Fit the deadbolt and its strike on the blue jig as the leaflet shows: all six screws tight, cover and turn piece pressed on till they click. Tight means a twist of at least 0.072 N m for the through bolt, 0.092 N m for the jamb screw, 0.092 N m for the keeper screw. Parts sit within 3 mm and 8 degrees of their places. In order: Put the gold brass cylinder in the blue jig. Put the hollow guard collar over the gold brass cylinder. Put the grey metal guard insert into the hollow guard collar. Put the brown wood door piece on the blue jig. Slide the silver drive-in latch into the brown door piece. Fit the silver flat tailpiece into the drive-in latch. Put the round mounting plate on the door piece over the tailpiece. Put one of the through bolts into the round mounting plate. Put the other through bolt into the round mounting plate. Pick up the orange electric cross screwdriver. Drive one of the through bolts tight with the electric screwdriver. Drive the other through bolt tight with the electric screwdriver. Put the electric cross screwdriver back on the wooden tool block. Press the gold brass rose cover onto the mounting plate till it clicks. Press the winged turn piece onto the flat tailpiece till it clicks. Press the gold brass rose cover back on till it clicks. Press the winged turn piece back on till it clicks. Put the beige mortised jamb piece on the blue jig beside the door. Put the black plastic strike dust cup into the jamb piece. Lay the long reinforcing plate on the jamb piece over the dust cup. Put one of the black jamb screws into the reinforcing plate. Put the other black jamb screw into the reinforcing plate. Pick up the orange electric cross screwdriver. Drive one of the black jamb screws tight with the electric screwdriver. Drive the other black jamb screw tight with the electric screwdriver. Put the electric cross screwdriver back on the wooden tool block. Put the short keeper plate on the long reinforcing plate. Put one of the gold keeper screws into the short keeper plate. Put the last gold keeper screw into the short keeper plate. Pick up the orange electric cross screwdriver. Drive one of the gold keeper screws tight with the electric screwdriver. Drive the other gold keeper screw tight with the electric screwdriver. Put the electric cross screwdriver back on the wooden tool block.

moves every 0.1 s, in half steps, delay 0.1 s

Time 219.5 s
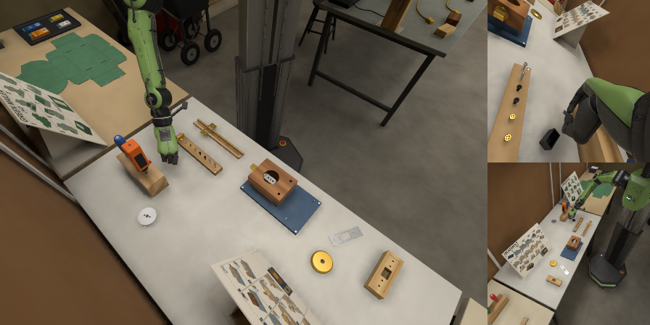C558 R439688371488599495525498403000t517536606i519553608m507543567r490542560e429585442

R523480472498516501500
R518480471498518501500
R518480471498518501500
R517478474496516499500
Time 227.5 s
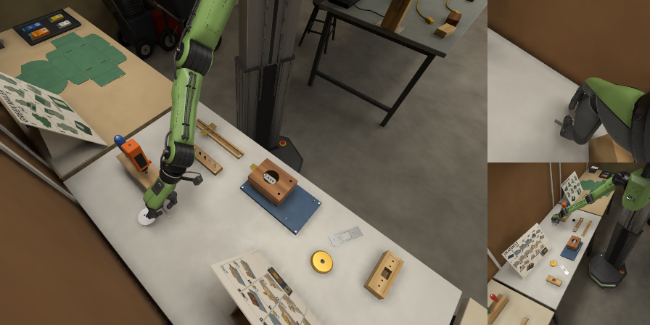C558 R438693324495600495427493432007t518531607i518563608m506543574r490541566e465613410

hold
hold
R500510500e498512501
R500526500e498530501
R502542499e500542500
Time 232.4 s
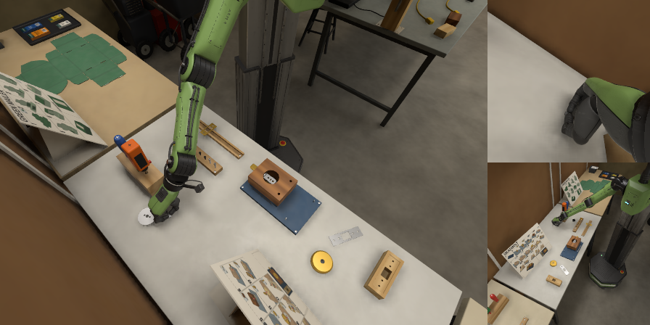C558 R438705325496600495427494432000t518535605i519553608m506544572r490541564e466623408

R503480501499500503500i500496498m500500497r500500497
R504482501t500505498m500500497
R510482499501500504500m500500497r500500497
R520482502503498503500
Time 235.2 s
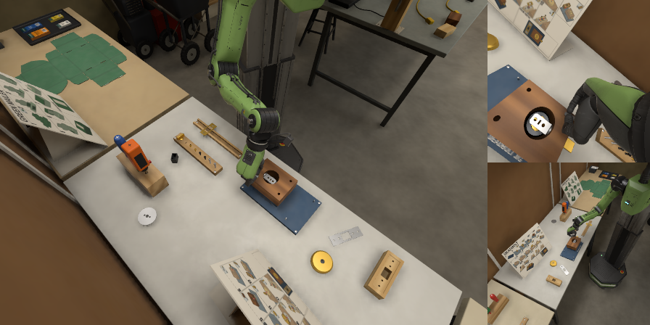C558 R511683350517597518443524422000t517536607i519553608m506544565r490542558e484638428

hold
hold
Rt500503499i500498499
Rt500499500i500499500
Rt500498500i500502500
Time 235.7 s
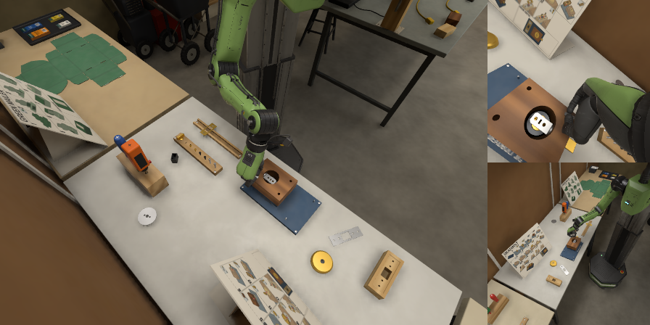C558 R511684351517597518443525422000t517535607i519553608m506544565r490542558e484638428

Rt500497500i500503500
Rt500496500i499506500m500500501
Ri499508500m500499503r500499504
Ri499508500m500500506r500499505
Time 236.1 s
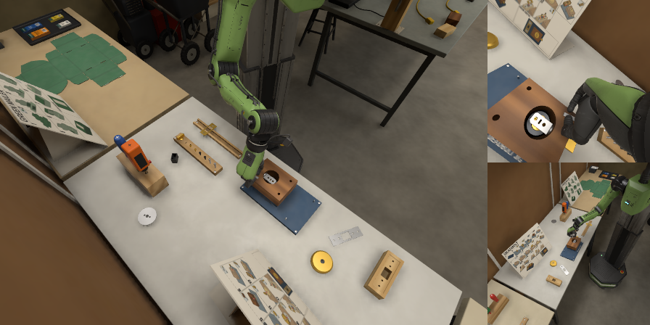C558 R511684351517597518443524422004t517532606i518559608m506543566r490541559e484638428

Rm500500506r500499506
Ri500501500m500501506
Rr500500503
hold
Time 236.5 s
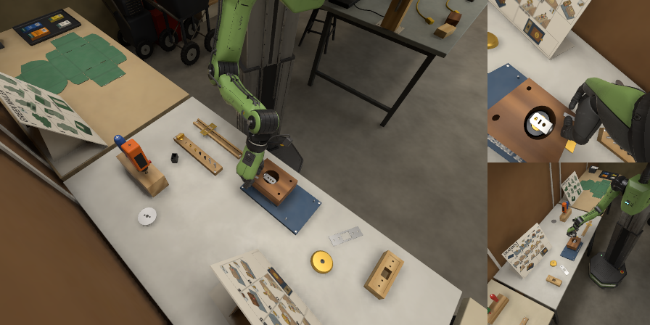C558 R511684351517597518443524422007t517531607i518563608m506543573r490540565e484638428

Rt501500500m500500501
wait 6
R500496500
R500484500e499490498
R500472500e499476498
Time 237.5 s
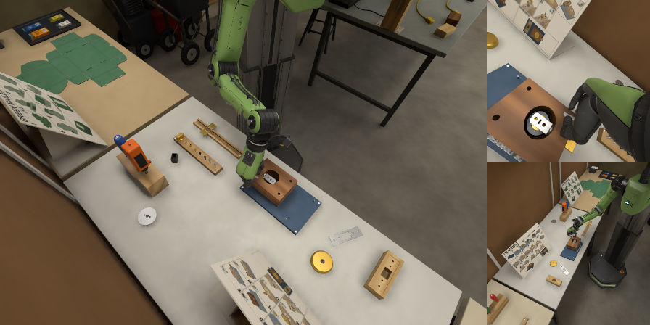C558 R511683351517597518443524422007t518531607i518563608m506544574r490541566e484638428

R500468500e500468500
R500478500500500500500
hold
hold
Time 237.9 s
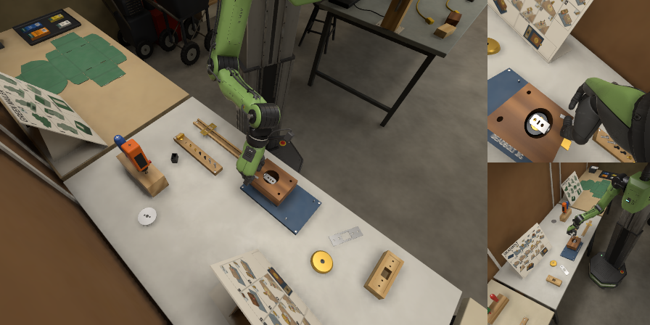C558 R511678351517597517443524422007t518531607i518563608m506544574r490541566e484633428

hold
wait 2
Rt500500501i500501502
Rt500495507i498508510
Rt501483516i497524517
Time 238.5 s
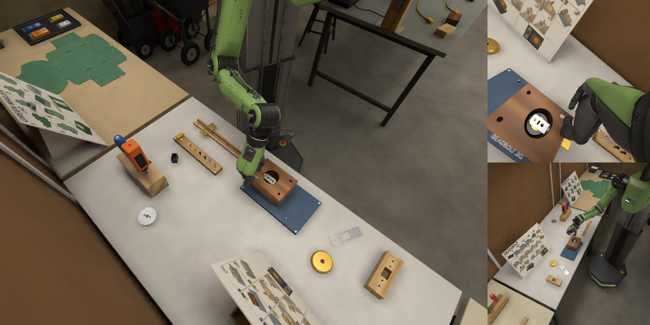C558 R511678351517597517443524422010t518530609i517565612m506544574r490541566e484634428

Rt499465516i498532514
Rt498465509i499531504
Rt498475501
Rt498489498i500508498
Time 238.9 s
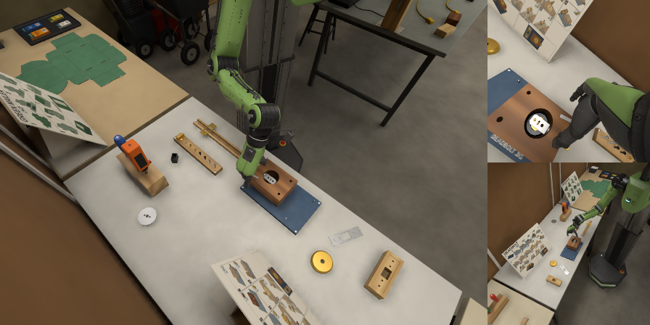C558 R511678351517597517443524422063t517494625i515601625m506544574r490541566e484634428

hold
hold
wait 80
R500498500498496501500t500508502i500492502
R498498501496494499500t500516502i500484502
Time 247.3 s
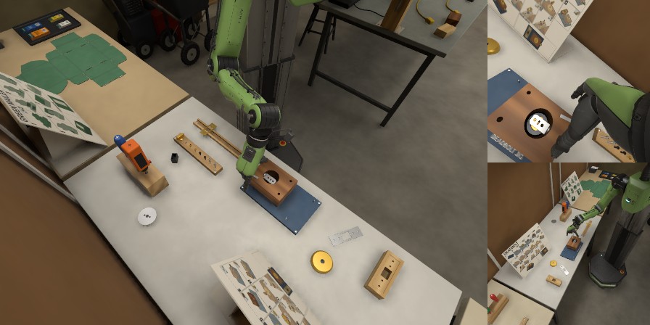C558 R511678351517597517443524422071t515488623i515605624m506544574r490541566e484634428

R496496501492490501500t500515501i500485501
R493496504488484502500t500511500i500489500
R493494504486480502500t500509499i500490499
R494494506484478503500t500512500i500489500
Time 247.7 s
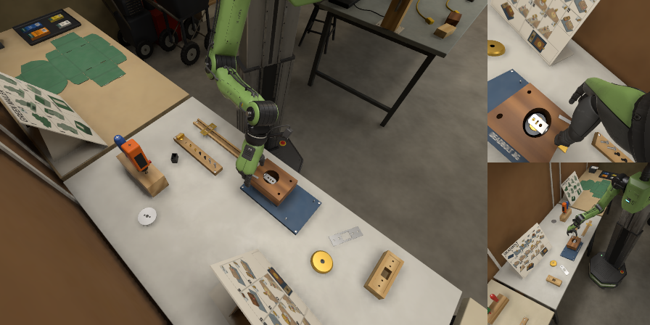C558 R510677351515598512450518415045t515505625i515587626m506544574r490541566e479633432

R493492504484478503500t500512500i500488500
R494492506482476504500t500511500i500488500
R495492506482476502500t500509500i500488500
R495494506482476504500t500509500i500490500
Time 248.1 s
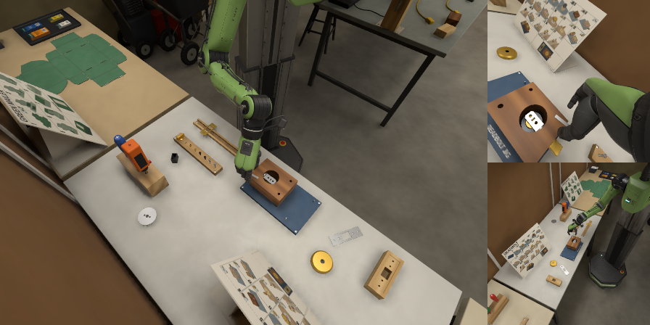C558 R508676351511599503465507407024t515519625i515572625m506544574r490541566e473632438

R495494506484476503500t500510500i500495500
R495494506484474503500t500503499i500496499
R497494505482474504500t501513496i502484495m500500498r500500498
R497496505484474503500t500503499i500497499m499500500r500499500
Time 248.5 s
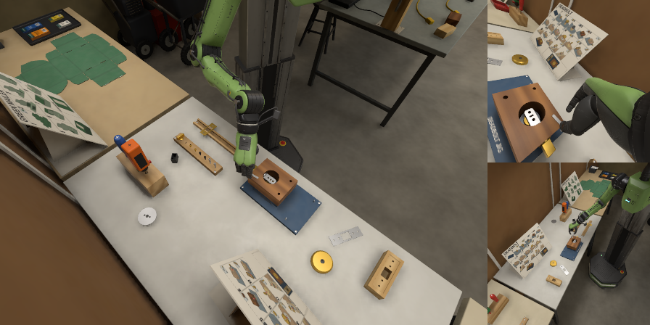C558 R507674352510599492482494402010t515528624i515563625m506544574r490541566e466629443

R499496504484476503500t501513497i502489497m500500499r500500498
R500496506484476503500t502521493i503484493m500500497r500500497
R502494506484474503500t499498501i499503501m500500501r500500501
R502496506484474503500t499490503i498512504
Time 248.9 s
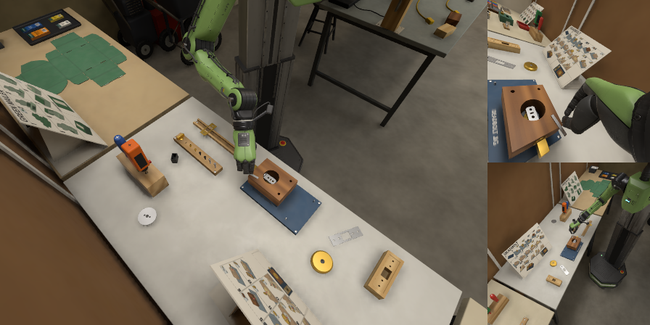C558 R507673353509598483500482402000t516541621i517551622m506544571r490540563e460626447

R500498506484474503500
R500498506484476503500
R500500506484476501500
R500502506482474502500
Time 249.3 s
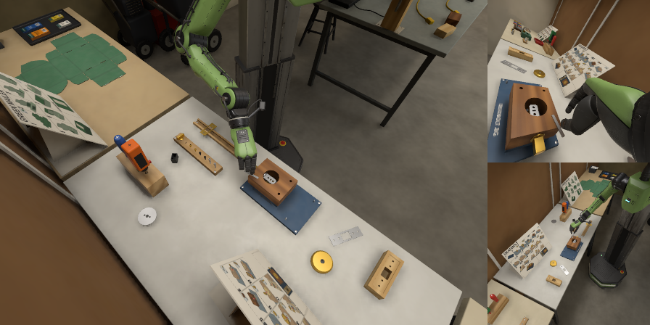C558 R507673353511596473518471406007t515531624i516562625m506544574r490540566e455622450

R498502507482474502500
R496502508482476502500
R496502508482476502500
R494504508482478502500
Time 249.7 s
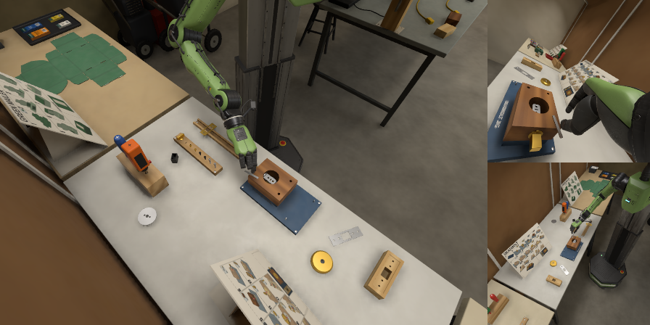C558 R507673354516591463535460416008t515530624i516562625m506544574r490540566e450618451

R492504509481478500500
R490506509481478500500
R488506508479478498500
R486508509479480498500
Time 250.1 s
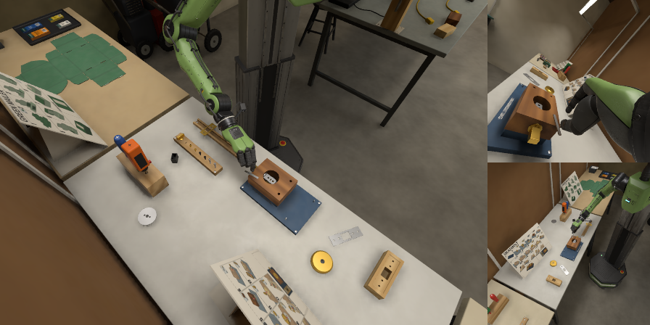C558 R506674356521587455547450427008t515530624i516562625m506544574r490540566e448616452

R484510509476482497500
R482512508476484497500
R478512509475486495500
R478512509475488495500
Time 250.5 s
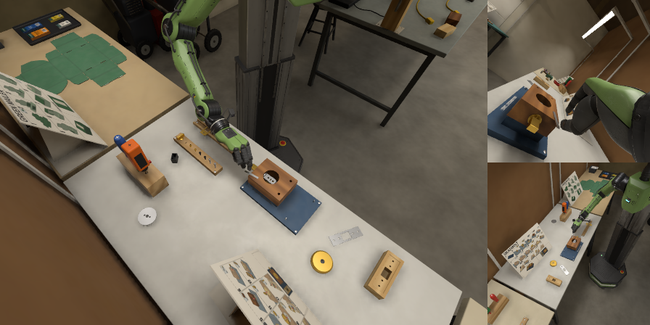C558 R503675357530578445555439443008t515530624i516562625m506544574r490540566e448616452

R478514509475492493500
R480516509474494491500
R484516509474498491500
R490518507474500491500
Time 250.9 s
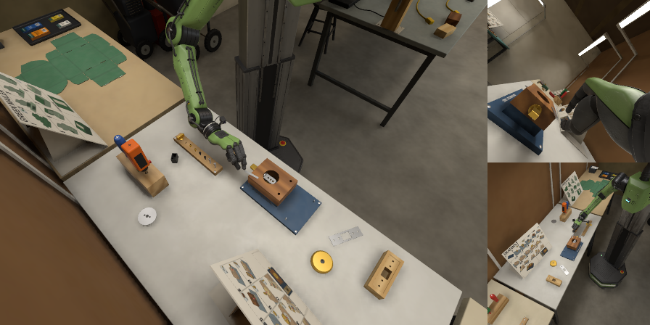C558 R498678358538563433555426462008t515530624i516562625m506544574r490540566e453620451

R498518507478504490500
R504516507482504489500
R506512506487504492500
R506508506492504494500
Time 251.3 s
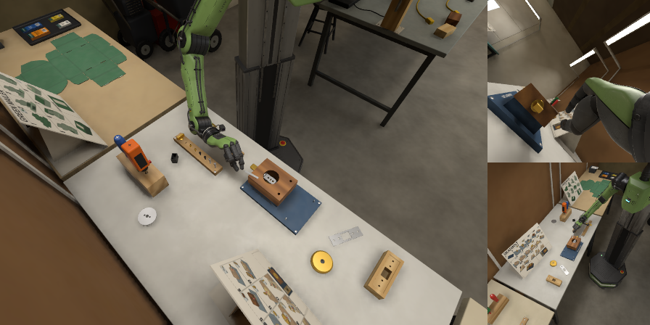C558 R497681359541550424549418472008t515530624i516562625m506544574r490540566e459625450

R505504503
hold
hold
hold
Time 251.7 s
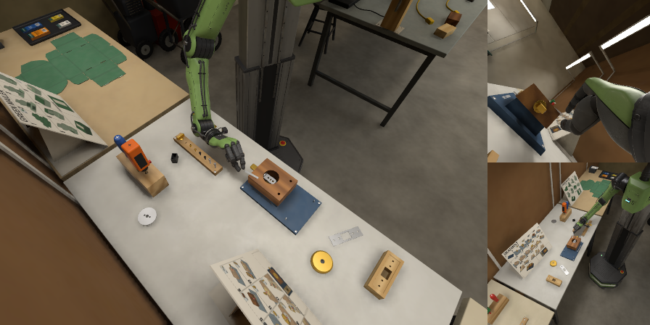C558 R498682360541546422547415474008t515530624i516562625m506544574r490540566e462627449

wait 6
R504500499
R509502495500504500500
R513502494
R515502493500504500500
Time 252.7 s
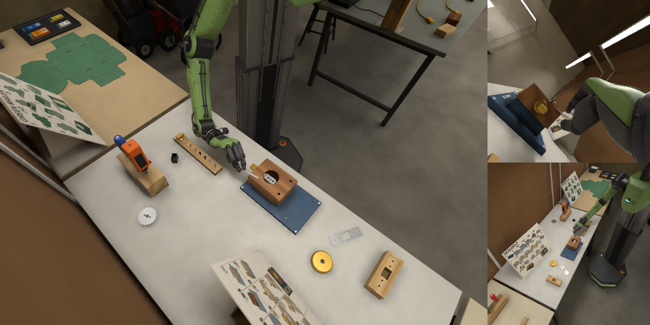C558 R499682359541546421546415474008t515530624i516562625m506544574r490540566e463627449

R517500493500504500500
R518500490500504500500
R518498490500504500500
R517500493
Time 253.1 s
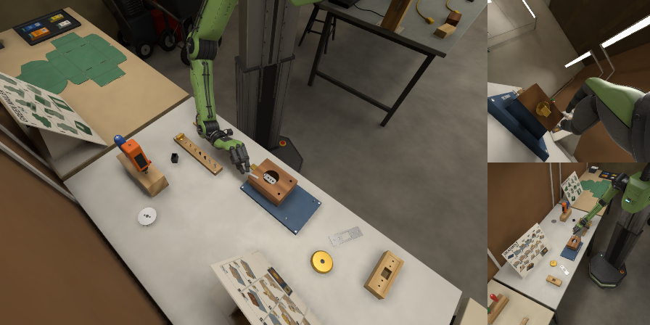C558 R503683357539546420546415473008t515530624i516562625m506544574r490540566e465628449

R510500497
hold
hold
hold
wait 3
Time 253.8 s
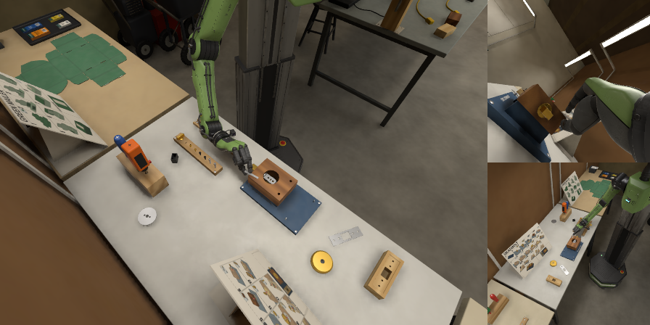C558 R504683357538546420546415473008t515530624i516562625m506544574r490540566e466629449

hold
hold
R499500498
hold
R499498496
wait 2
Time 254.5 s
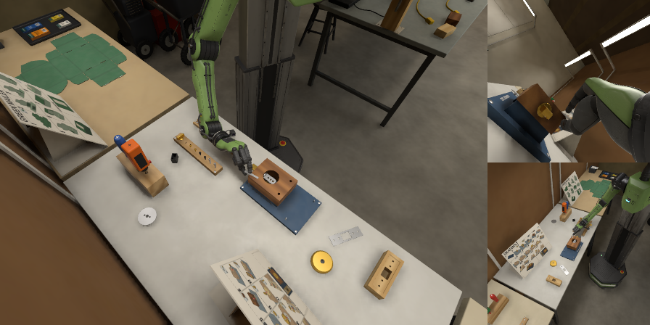C558 R504682356538546420546415473008t515530624i516562625m506544574r490540566e466629449

hold
Rt500505500i501495500
hold
Ri500495500
Rt500504500i500495500
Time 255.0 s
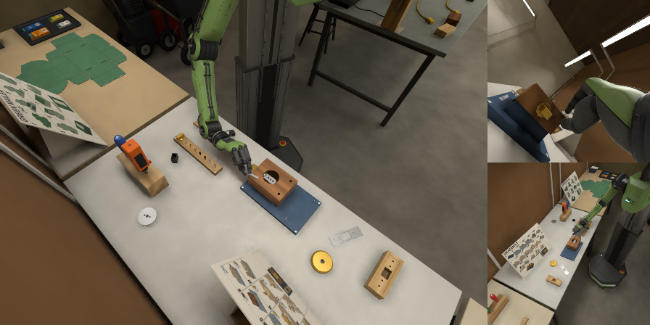C558 R504682356538546420546415473002t515534624i516559626m506544574r490540566e466629449

R500500500i500495500
Rt500504500i501494500
Rt500501500i501497499
Rt500505498i501493497m500500498r500500498
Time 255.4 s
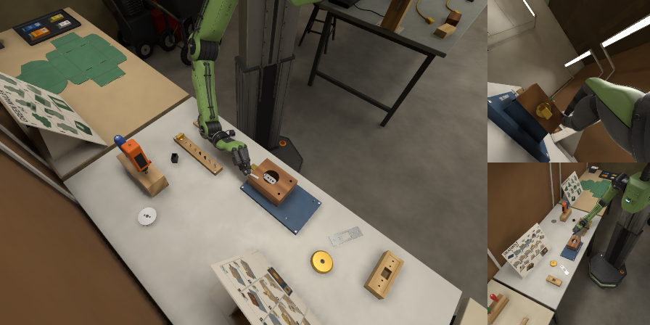C558 R504682356538546420546415473000t515536625i516555626m506544574r490540566e466629449

Rt500506498m500500497r500500497
Rt500507498i501493498m500500497r500500497
Rm500500497r500500497
Rm500500497r500500497
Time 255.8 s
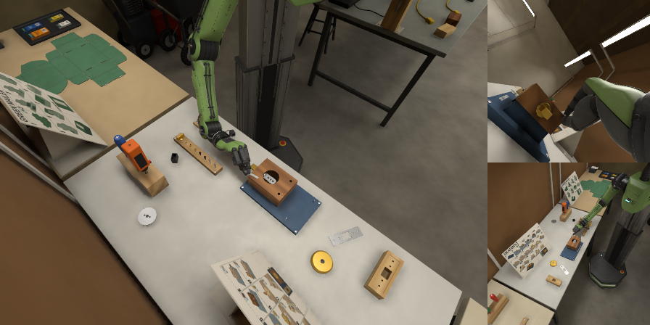C558 R504682356538546420545415473000t516538624i516554626m506544571r490540563e466629449

Rm500500497
R500496500e504494499
R500482500m500500498r500501499e504480499
R500468500e502466499
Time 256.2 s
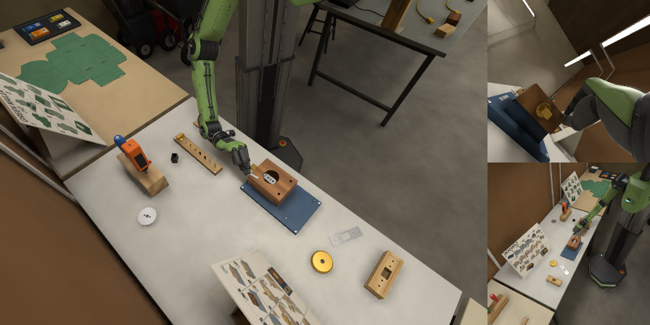C558 R504682356538546420545415473000t516538624i516553626m506544568r490540560e467628449

R500462500500500500500e502460499
R500468500e502468499
hold
R500496500
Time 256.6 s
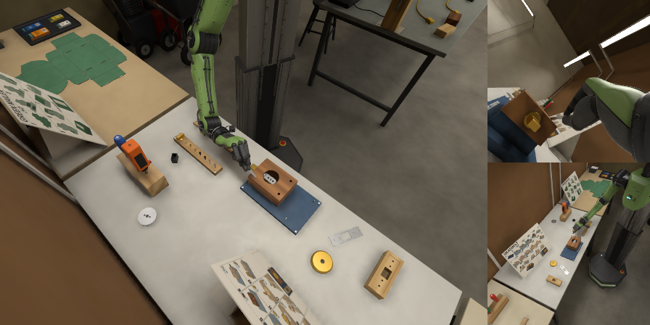C558 R504675356538546420545415472000t515539624i517552625m506544567r490541560e467621449

hold
hold
hold
hold
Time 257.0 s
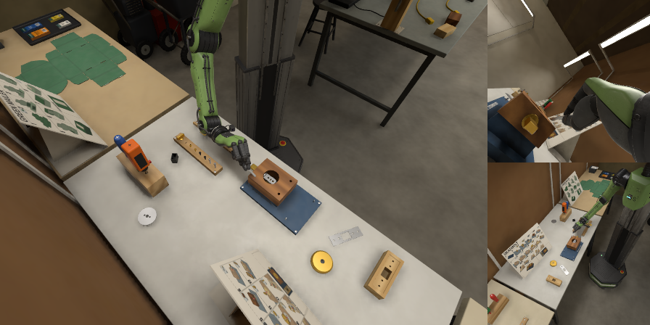C558 R504675356538546420545415472000t515539624i517552625m506544567r490541560e466622449

hold
Rt502504499m500500499r500501499
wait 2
R502496499501500504500
R502492499502500508500
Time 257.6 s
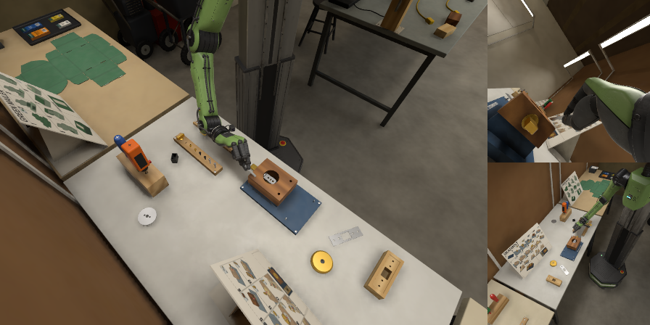C558 R504675356538546420545415472000t515539624i517552625m506544566r490542559e466622449

R502488499504500513500
R503484497505500517500
R507480496509500520500
R511478496509500522500
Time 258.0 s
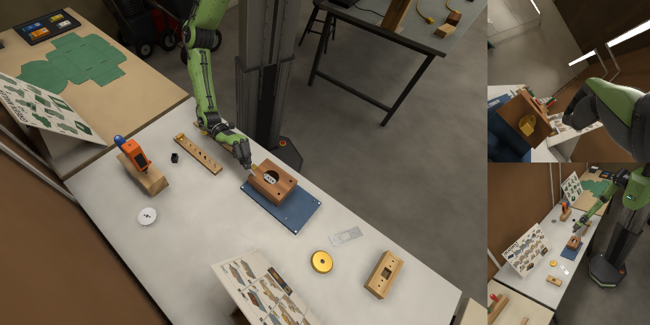C558 R504672355533553422554421470000t515539624i517552625m506544566r490542559e461618452

R515478500509500522500
R515480500511502522500
R515482500511502522500
R514482498510504520500
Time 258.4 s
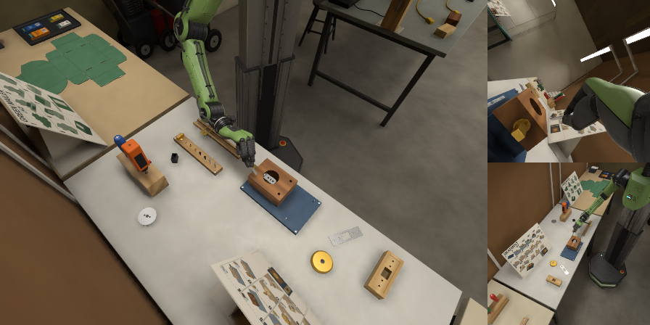C558 R507669355523563426566434464000t515539624i517552625m506544566r490542559e455614455

R514484498510506520500
R514484498512506519500
R512484498512508517500
R511486496512508517500
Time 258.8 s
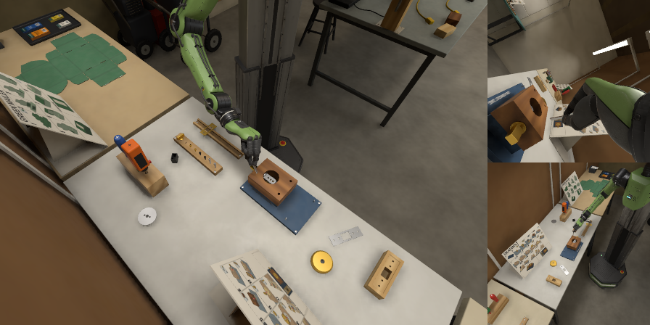C558 R509666355511572431573447456000t515539624i517552625m506544566r490542559e453613455

R510488497512510517500t502504499i500496499
R507488496514512517500
R507488496516512516500
R505490496515514514500
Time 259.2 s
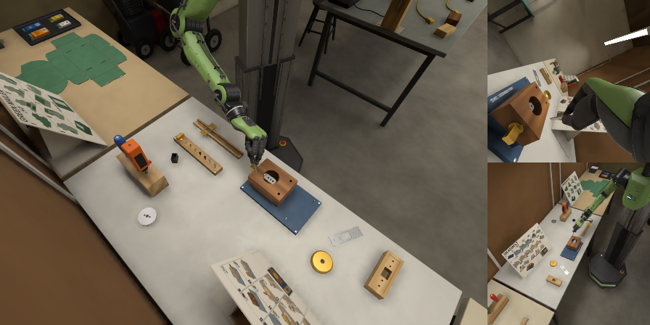C558 R510664355499578437575459448000t516540624i516552626m506544566r490542559e454613455

R505490496514514512500
R506490494516516512500
R507492496516516512500
R510494497518516509500
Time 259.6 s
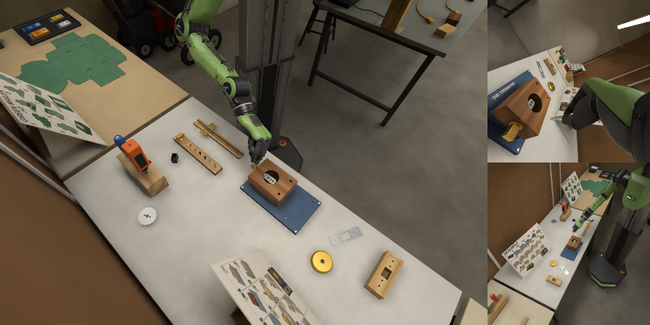C558 R511662354483584448571474435000t516540624i516552626m506544566r490542559e460618453

R510494497517516507500
R510496499516514505500
R508496499511510503500
R506498500509506501500
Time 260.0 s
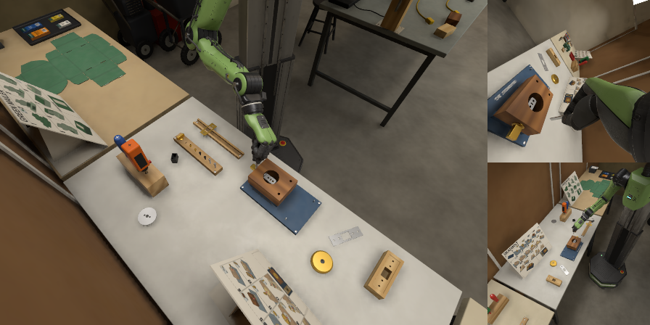C558 R512661354474588461565486425000t516540624i516552626m506544566r490542559e467622450

R502498499504504501500
R502498499
hold
hold
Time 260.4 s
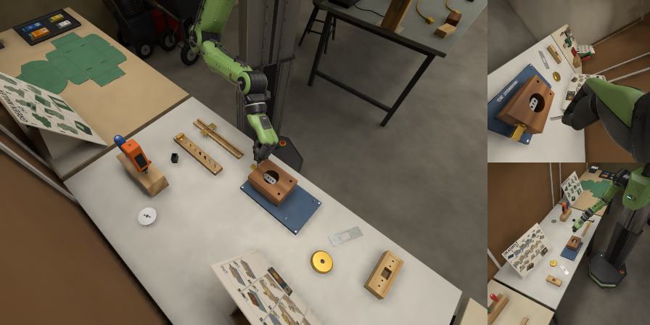C558 R513661354473589464563488423000t516540624i516552626m506544566r490542559e469623450

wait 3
Rt502505499i501495498
hold
R496502501
R488502502
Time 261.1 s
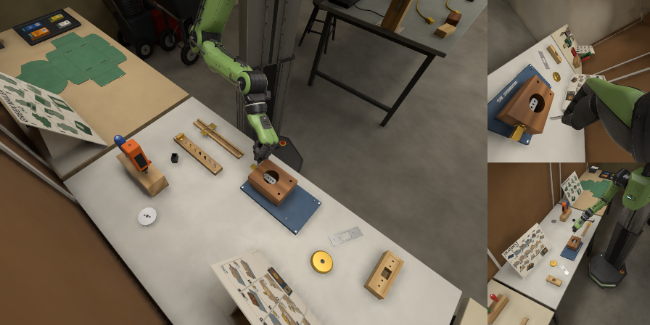C558 R513661354473589463563488423000t517540624i517552625m506544566r490542559e468622450

R472502505501502502500
R454504508
R444504509501502502500
R441502512501502502500
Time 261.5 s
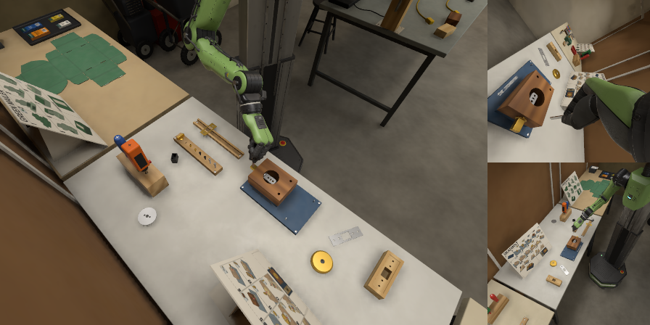C558 R506661355471589464562488423000t517540624i517552625m506544566r490542559e458617450

R449500510503502501500
R463500508
R478500505
hold
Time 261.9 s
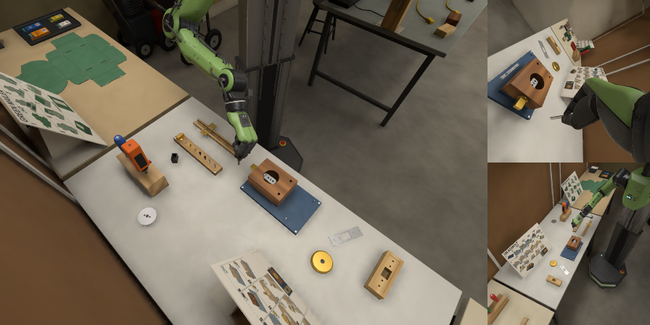C558 R496662357471589465562489422000t517540624i517552625m506544566r490542559e448608448

Rt500505498
hold
hold
B500500504
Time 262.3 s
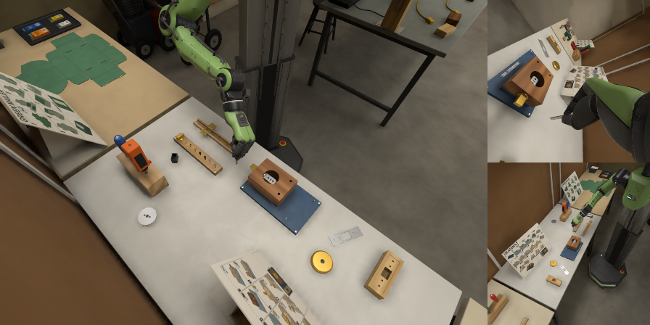C558 R496662358470589465562490422000t516540624i517552625m506544566r490542559e448608448

B500500517
B500500536
R504500499 B500500552
B500500560
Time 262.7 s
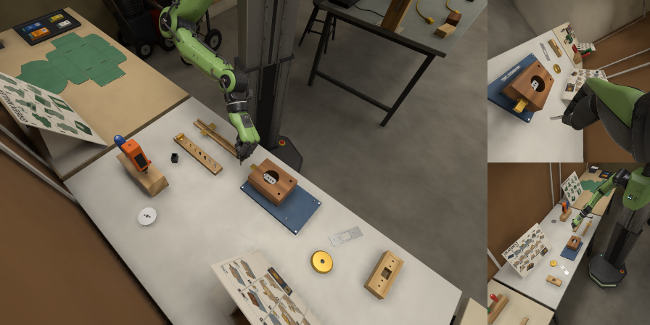C558 R504662355473589463567490426000t516540624i517552625m506544566r490542559e451608441

B500500559
B500500549
B500500532
hold
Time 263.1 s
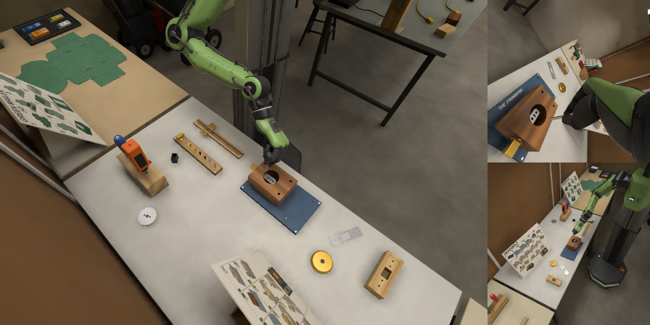C558 R524662351479589459577490437000t516540624i517552625m506544566r490542559e458609429

R496500501
hold
hold
hold
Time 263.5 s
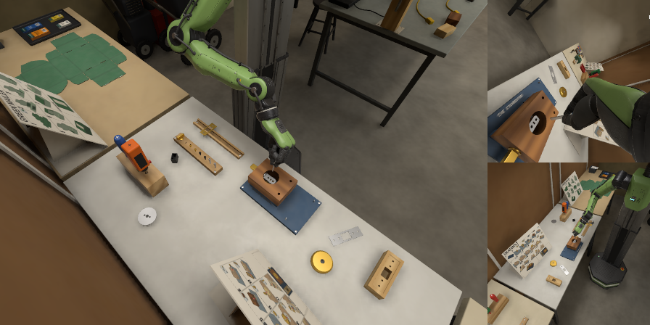C558 R525662351479589459578490438000t516540624i517552625m506544566r490542559e458608428

hold
R500502500
R500512500e500514500
R500530500e500532500
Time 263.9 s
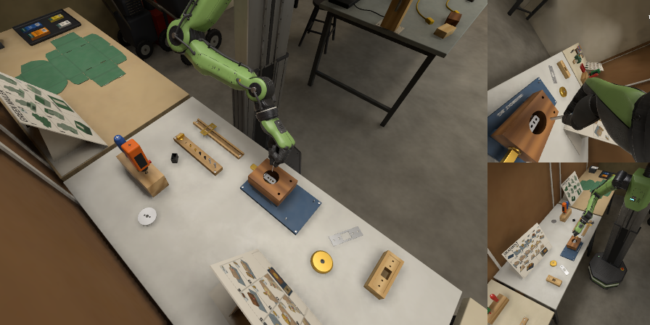C558 R525662351479589459578490438000t516540624i517552625m506544566r490542559e458609429

R500544500e500544500
R500548500e501546502
R501542502e500544500
R501528502e497532499
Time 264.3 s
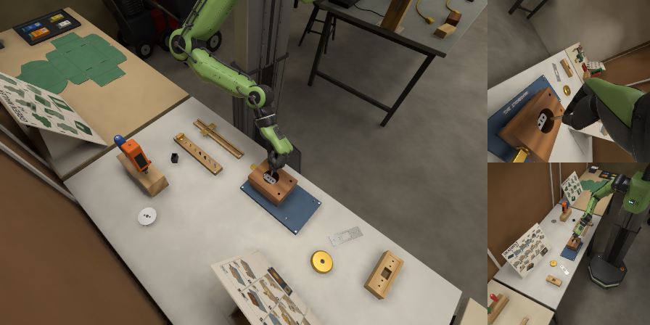C558 R525670351479589459578490438000t516540624i517552625m506544566r490542559e458616429

R500512500
R500502500
hold
hold
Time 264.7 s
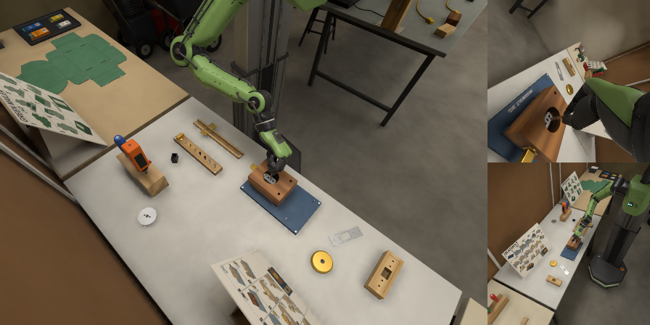C558 R525674351479589459578490438000t516540624i517552625m506544566r490542559e458620429

hold
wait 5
R500502500
R500504500
R500508500
